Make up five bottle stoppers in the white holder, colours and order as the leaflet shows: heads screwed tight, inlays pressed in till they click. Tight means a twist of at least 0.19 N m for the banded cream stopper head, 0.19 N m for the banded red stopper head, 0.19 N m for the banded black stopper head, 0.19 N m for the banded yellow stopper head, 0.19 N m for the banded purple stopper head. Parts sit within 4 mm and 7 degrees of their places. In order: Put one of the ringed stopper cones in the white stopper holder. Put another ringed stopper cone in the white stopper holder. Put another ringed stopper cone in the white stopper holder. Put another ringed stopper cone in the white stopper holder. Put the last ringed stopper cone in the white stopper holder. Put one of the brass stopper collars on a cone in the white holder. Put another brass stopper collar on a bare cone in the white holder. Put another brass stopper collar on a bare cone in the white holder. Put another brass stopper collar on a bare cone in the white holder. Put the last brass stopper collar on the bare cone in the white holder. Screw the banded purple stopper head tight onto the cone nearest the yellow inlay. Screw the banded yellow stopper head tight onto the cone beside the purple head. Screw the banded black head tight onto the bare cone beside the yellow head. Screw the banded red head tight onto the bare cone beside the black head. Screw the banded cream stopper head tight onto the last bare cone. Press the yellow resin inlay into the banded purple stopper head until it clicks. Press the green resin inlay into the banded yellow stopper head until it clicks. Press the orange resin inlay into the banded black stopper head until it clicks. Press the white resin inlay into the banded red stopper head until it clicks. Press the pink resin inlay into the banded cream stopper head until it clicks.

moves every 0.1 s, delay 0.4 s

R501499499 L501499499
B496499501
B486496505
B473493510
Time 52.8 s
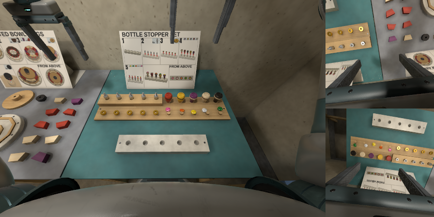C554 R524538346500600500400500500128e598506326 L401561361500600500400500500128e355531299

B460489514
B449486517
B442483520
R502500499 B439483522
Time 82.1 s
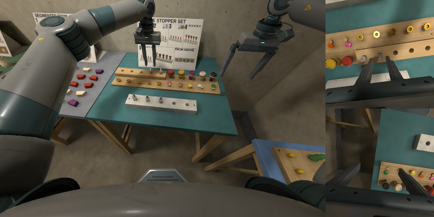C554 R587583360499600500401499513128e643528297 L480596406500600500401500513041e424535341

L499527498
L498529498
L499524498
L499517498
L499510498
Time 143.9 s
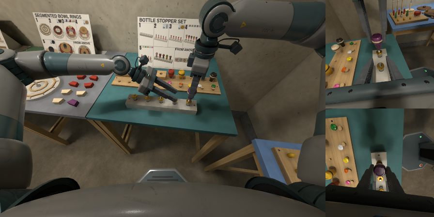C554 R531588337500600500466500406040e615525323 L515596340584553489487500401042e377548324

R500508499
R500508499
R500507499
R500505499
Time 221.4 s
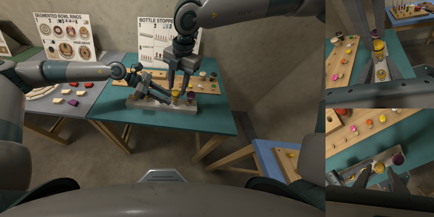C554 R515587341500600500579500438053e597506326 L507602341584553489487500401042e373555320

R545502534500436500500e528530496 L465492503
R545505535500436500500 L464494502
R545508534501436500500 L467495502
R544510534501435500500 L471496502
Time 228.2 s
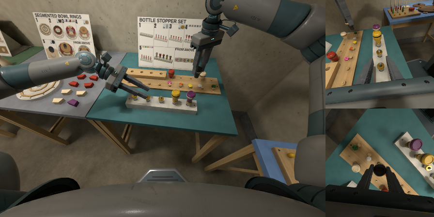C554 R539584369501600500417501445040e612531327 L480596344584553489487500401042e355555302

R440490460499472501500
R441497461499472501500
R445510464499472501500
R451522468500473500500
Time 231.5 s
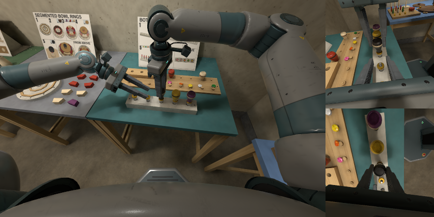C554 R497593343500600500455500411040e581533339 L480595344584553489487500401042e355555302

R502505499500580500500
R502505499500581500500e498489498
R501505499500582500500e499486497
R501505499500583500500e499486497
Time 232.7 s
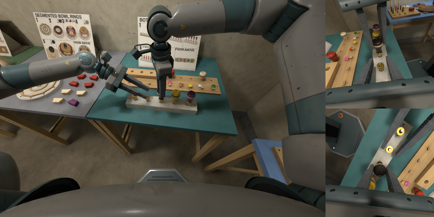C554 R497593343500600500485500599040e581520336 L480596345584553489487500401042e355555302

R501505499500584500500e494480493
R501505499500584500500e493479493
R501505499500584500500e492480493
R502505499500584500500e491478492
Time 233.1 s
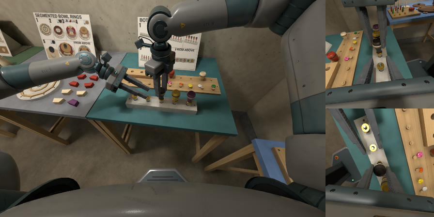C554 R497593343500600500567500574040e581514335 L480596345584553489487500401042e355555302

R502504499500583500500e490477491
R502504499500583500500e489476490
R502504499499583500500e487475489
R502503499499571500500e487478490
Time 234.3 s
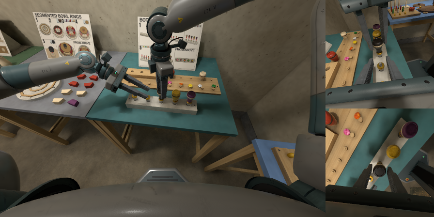C554 R497594342500600500531500405050e574494326 L481596344584553489487500401042e355555302

R500498499500451500500
R501498499500430501500
R501499499500422501500
R502499500500419501500
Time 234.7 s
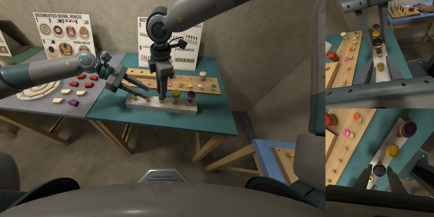C554 R497594342500600500531500405050e574493326 L480596344584553489487500401042e355555302

R501500499500418500500
R501500499500417500500e506527511
R501500499500417500500
R501499499500417500500
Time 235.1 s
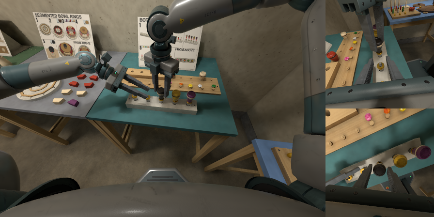C554 R497593342500600500590500455050e578502330 L480596344584553489487500401042e355555302

R501499499500417500500
R501499499500417500500
R501499499500417500500e503524508
R501500499500417500500
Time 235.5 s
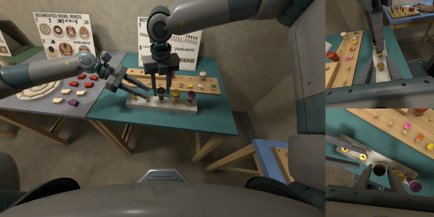C554 R497593342500600500595500530050e580508332 L480596344584553489487500401042e355555302

R501500499500417501500e502520506
R501500499500417500500
R501499499500417500500
R501499499500417500500
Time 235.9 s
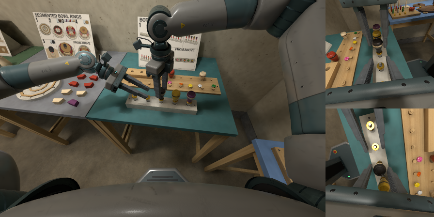C554 R497593342500600500528500596050e581517335 L480596344584553489487500401042e355555302

R501499499500417500500e499520505
R501499499500417500500
R501499499500418500500
R501500499500419500500e500515503
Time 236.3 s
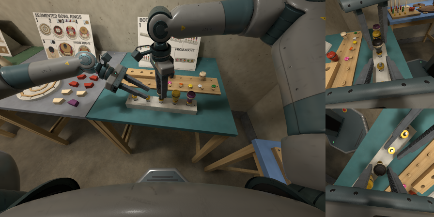C554 R497593342500600500444500583050e581523337 L480596344584553489487500401042e355555302

R501500499500420500500
R501500500500420500500
R501499499500420500500
R501499499500421500500
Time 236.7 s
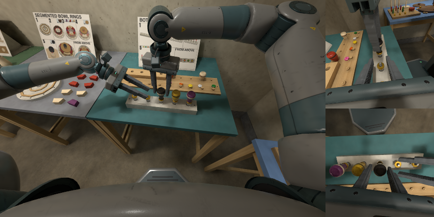C554 R497593342500600500402500521050e582527338 L480596344584553489487500401042e355555302

R501499499500422500500e497513503
R501499499500435500500
R501499499501454500460
R501499499501474500460
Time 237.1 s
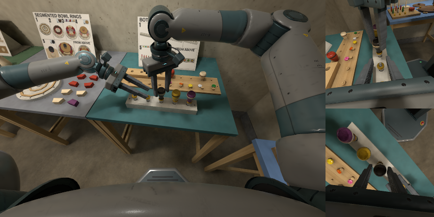C554 R497593343500600500420500441050e582531339 L480595344584553489487500401042e355555302

R501500499501488500490
R500500499500496500490
R500500499500499500490
hold
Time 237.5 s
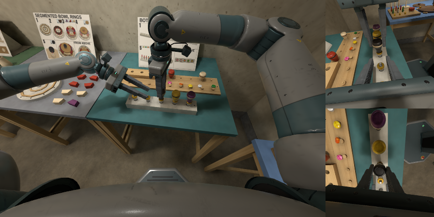C554 R497593343500600500475500403039e581536340 L480596344584553489487500401042e355555302

hold
R501500499
hold
hold
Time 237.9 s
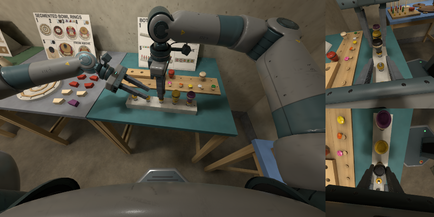C554 R497594343500600500479500402039e581536340 L480596344584553489487500401042e355556302

R501502499500523500500
R501505499500546500500
R501505499500566500500e500495499
R501505499500575500500e501491498
R501505499500578500500e502491498
R501505500500579500500e501490498
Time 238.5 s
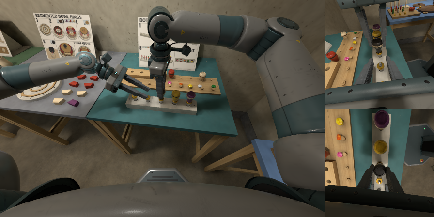C554 R497594343500600500463500407039e581535340 L480596344584553489487500401042e355556302

R502505499500580500500e501490498
R502505499500580500500e501491498
R502505499500581500500e500491498
R502505499500582500500e501488497
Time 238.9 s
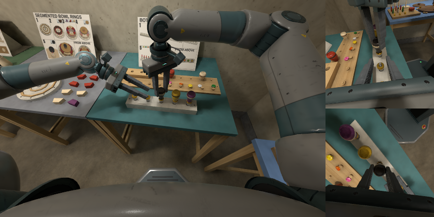C554 R497593343500600500408500461039e581531339 L480596345584553489487500401042e355555302

R502505499500583500500
R502505499500583500500
R502505499500584500500
R502505499500584500500e498487497
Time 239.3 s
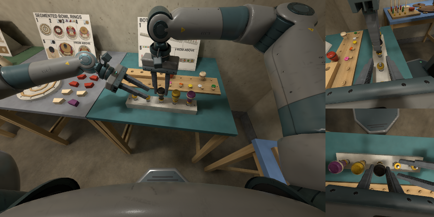C554 R497593343500600500410500543039e581527338 L480596345584553489487500401042e355555302

R502505499500584500500e498485496
R502505499500584500500e496484496
R502505499500584500500e497483495
R502505499499584500500e496483495
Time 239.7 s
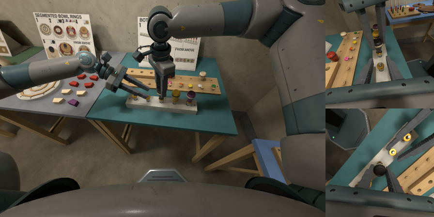C554 R497593343500600500464500593039e582523337 L480596345584553489487500401042e355555302

R502505499499584500500
R502505499499584500500
R502505499500584499500
R502505499500584499500e492479493
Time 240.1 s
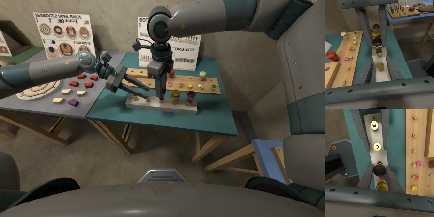C554 R497593343500600500549500587039e581517336 L480596345584553489487500401042e355555302

R502505499500584499500e491478493
R502505499500584499500e491477492
R502505499500584500500e490477491
R502505499500584500500e489476490
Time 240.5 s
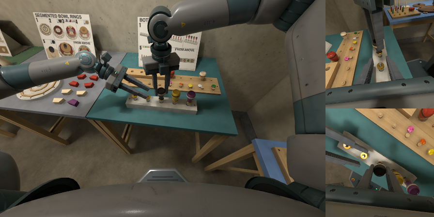C554 R497593343499600500598501518039e580511334 L480596345584553489487500401042e355555302

R502504499500571500500
R502501499500550499514
R502500499500529499511
R501498499
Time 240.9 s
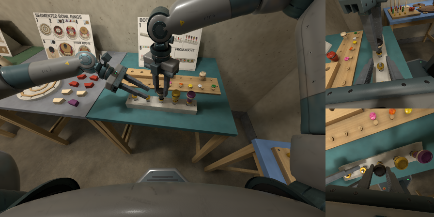C554 R497594343499600500577501436039e578504331 L480596345584553489487500401042e355555302

R501497498500506500500
hold
R501499499
hold
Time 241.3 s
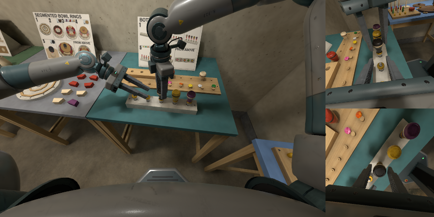C554 R497594343500600500534500406050e576498328 L480596344584553489487500401042e355555302

hold
hold
hold
hold
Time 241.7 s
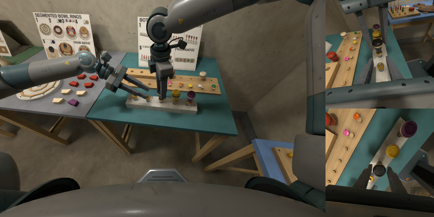C554 R497594343500600500530500405050e575497328 L480596344584553489487500401042e355555302

R501499499500476500500
R501498499500451500500
R501498499500431500500
R501499499500422501500
R501499499500419501500
R501500499500417500500e506527511
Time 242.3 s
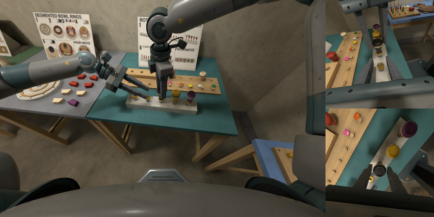C554 R497594343500600500540500408050e576499328 L480596344584553489487500401042e355555302

R501500499500417500500
R501500499500417500500
R501499499500417500500
R501499499500417500500e504521507
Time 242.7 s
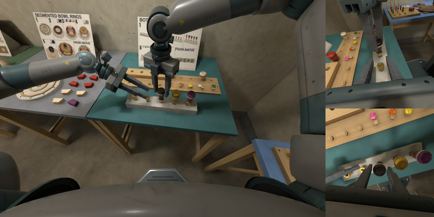C554 R497593342500600500594500465050e579507332 L480596344584553489487500401042e355555302

R501499499500417500500
R501499499500417500500
R500500499500417500500
R501500499500417500500
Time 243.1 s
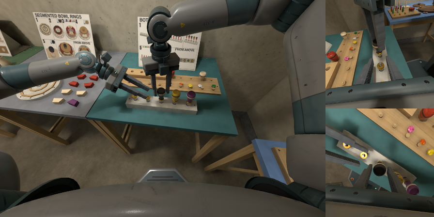C554 R497593342500600500592500540050e580513334 L480596344584553489487500401042e355555302

R501500499500417500500e502519505
R501499499500417500500
R501499499500417500500
R501499499500417500500
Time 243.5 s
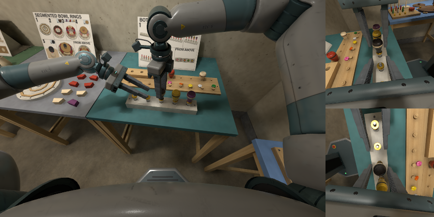C554 R497593342500600500528500596050e581519336 L480596344584553489487500401042e355555302

R501500499500418500500
R501499499500420500500e498517504
R501499499500421500500
R501499499500421500500e498513503
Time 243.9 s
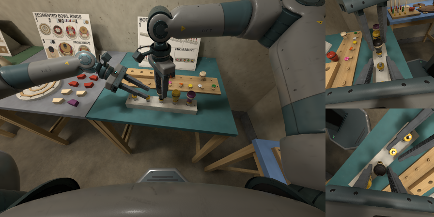C554 R497593342500600500435500576050e582526338 L480595344584553489487500401042e355555302

R501500499500421500500
R501500499500421500500
R501499499500421500500
R501499499500421500500e498512502
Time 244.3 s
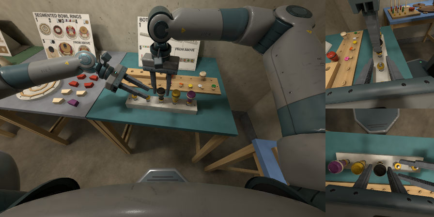C554 R497593342500600500401500512050e582530338 L480596344584553489487500401042e355555302

R501499499501433500500
R501500499501452500460
R501500499500473500460
R501499499500487500460
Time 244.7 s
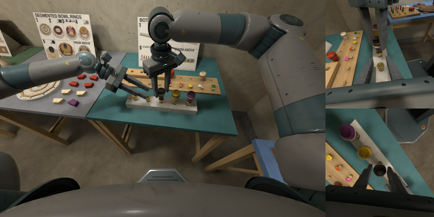C554 R497594342500600500432500427050e581535339 L480596344584553489487500401042e355555302

R501499499500495500490
R501499499500498500490
R501499499500500500490
R501499499500500500500
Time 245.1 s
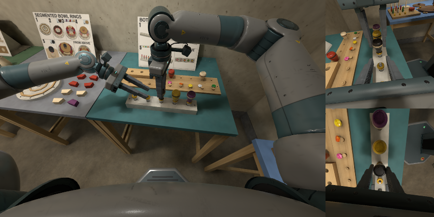C554 R497593343500600500476500403040e581536340 L480596344584553489487500401042e355555302

hold
hold
hold
hold
R501502499500523500500
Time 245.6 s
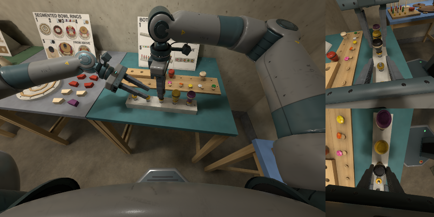C554 R497593343500600500479500402040e581536340 L480596344584553489487500401042e355555302

R501504499500546500500
R501505499500566500500
R501505499500575500500e499492499
R501505499500578500500e501489498
R501505499500579500500
R502505500500580500500
